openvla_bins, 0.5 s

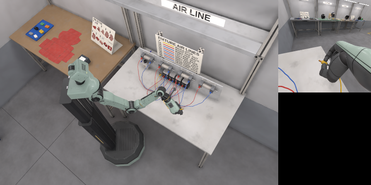R 367 155 1834, 62 31 72, 22 81 -54, 1, tips 23 40 129, 25 67 131, 8 54 75, -13 52 67. Base. Camera 1925, -15 -49 -86

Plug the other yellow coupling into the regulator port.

126 120 114 128 128 128 0 128 128 128 128 128 128 128 128 128 128 128 128 128 128 128
